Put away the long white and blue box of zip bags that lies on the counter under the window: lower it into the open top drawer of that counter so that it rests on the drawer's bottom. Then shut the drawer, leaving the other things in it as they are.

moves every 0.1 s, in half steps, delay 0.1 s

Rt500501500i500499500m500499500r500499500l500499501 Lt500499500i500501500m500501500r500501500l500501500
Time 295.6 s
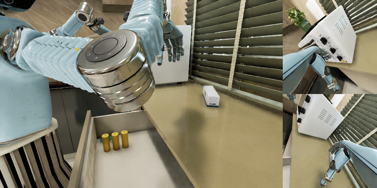C518 R529515398500600500551500586108t516523626i525655627m507655627r489656622l472656603e496510304 L462505478500600500449500414108t516477626i525345627m507345627r489344622l472344603e379485479

R504506502500502500500t500508502i500488500m500489500r500489500l501493503 L492508497498504502500t500492502i500512500m500512500r500512500l500507503e488498503
R513514507500508500500t500509502l500491503 L479522489494510504500t500490502l500511503e468494508
R517520511502512500500t500509501i500501500m500501500r500495500l500496501 L467538482491518509500t500489500i500512500m500512500r500512500l500507502e455502511
R519522513502514500500t500506502i500497501m500498501r500498500l500498500 L458550477487524511500t500493499i500505500m500505500r500505500l500505500
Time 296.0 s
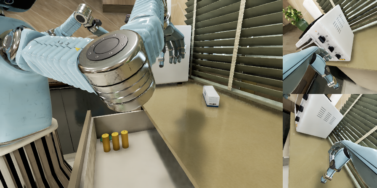C518 R532518399500600500556500583098t516531628i525646627m507646627r489646622l472648606e496510304 L458510475496600496443495418094t516467628i525357627m506357627r489356622l472355607e374485481

R523524513502516500500t500501501i500498500m500497500 L454556471487528511500i500505500m500505500r500505500l500504499
R529532514502518502500t500501498i500496500m500496500r500498500l500499500 L450564469485530511500
R533532518504520502500t500501499i500501500m500501500 L452564469485532511500t500496499
R535530518504522500500t500507499i500497501m500499500 L454562467485532509500
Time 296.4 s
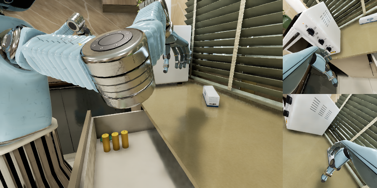C518 R539525403498600503568499573095t516533628i525645628m506646628r489645622l472647606e497508306 L446525468485598488424480437085t516464627i525362627m506362627r489361622l472359606e360494483

R533528518504522500500t500510501i500494501m500497500 L456560467484532507500t500500499i500501500
R533526518504522500500m500497500 L456560469484532505500t500498500i500503500m500502500e442550496
R533524518504522500500t500495499i500502499m500501500 L458560469484532505500t501500500i500501500m500501500e441552492
R533522518502522500500t500493498m500501500 L462558468484532503500t500498500i500501500m500501500e443546488
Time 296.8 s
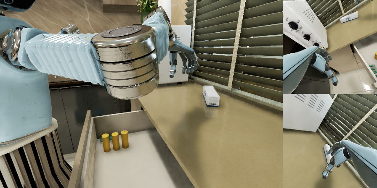C518 R547531407498600505579498561088t516538628i525641628m506644628r489645623l472647606e500505309 L436539460477596482413471461082t517462627i525364627m506363627r489361622l472359606e347505483

R533518518502522500500 L464556470486532501500i500498500m500499500
R533518518504520502500 L466556470486532499500
R535516518504520502500 L470554470484532497500i500499500
R535514518504522500500 L472552470486532495500
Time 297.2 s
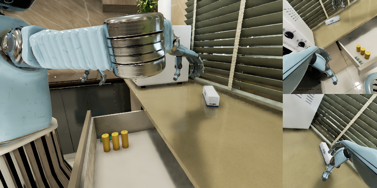C518 R554535411497600507587499549093t516534627i525643628m506644628r489645623l472647606e504499315 L429550454473594478406469484081t516460627i525362627m506362627r489361622l472359606e335513479

R535512518504522500500 L474550472486532493500
R535508518504522500500 L474548472485530491500
R537506518504522500500 L476548472487528487500
R535504518502522500500 L474548472491528483500
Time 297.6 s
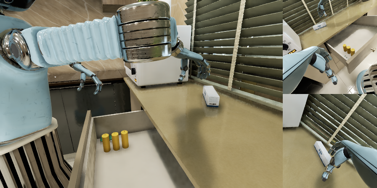C518 R563537415499599510595498532093t516534627i525643628m506644628r489645623l472647606e508497323 L423562447475594475403478513081t516460627i525362627m506362627r489361622l472359606e326521474

R533504518502522502500 L470548470492526476500
R533502520504522502500 L468546468494522474500
R533502520504522500500 L466544470498518472500
R533502518502520500500 L466542472500516468500
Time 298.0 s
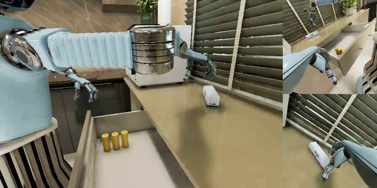C518 R570538419499599512599499517093t516534627i525643628m506644628r489645623l472647606e511505334 L417571441489596474404496528081t516460627i525362627m506362627r489361622l472359606e313528464

R535504518502520500500 L466538474502512466500
R535504520504522500500 L466534476504508466500
R535506520504522500500 L466534476504506466500
R535510520502522500500 L468532474506506468500
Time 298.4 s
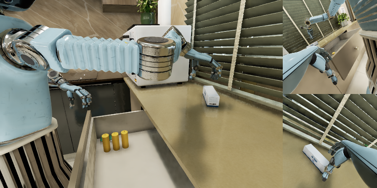C518 R578539423500599514600500500093t516534627i525643628m506644628r489645623l472647606e513509346 L411579436513596476409521534081t516460627i525362627m506362627r489361622l472359606e300534449

R537516520502522500500 L472534466506504468500
R539518519504520500500 L475538456506504466500
R537522520504520500500 L486542437504504470500
R537526520502520500500e496504558 L500544416505502478500
